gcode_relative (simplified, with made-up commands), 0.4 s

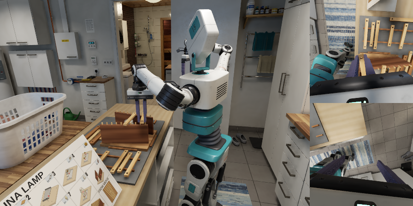R 349 -369 322, 0 0 -100, 0 -100 0, 128. L 212 388 228, -1 2 -100, 82 57 0, 20. Base. Camera -419 1098 647, 57 -75 -33, -80 -60 -3

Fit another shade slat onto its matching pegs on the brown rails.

T2 G91 G1 X42.3 Y-38.2 Z-1.0 A-0.2 B0.2 C-7.1 S10.0
